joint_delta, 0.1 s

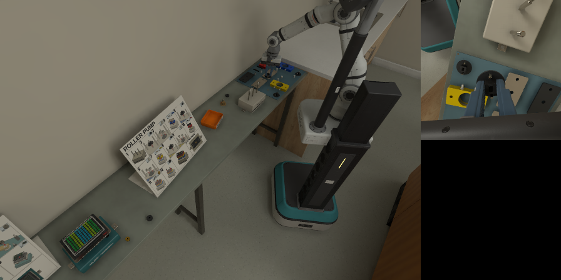R joints -63 20 112 -1 48 73, 278 417 1043, 1 -1 -100, 17 99 -1, 16. Torso joints 556. Base. Camera -1086 602 1947, 65 9 -75, 13 -99 0

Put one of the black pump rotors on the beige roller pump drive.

R438504463506530689491 B500500500
